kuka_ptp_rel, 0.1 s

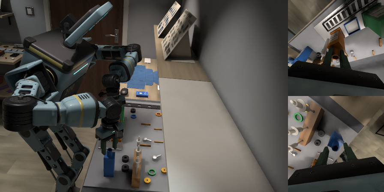R joints 138 65 -118 115 -83 81 80, 441 -339 158, -1 0 -100, -54 -84 0, 48. L joints 124 2 -100 106 80 -72 73, 400 -102 150, 24 -17 -96, 56 83 0, 23. Torso joints 429. Base. Camera 692 -1065 831, -15 87 -47, 97 21 8

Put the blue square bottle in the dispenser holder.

R: PTP_REL {A1 -0.76, A2 -0.05, A3 -0.20, A4 -0.05, A5 -0.63, A6 -0.70, A7 0.08}
L: GRIP(0.0)
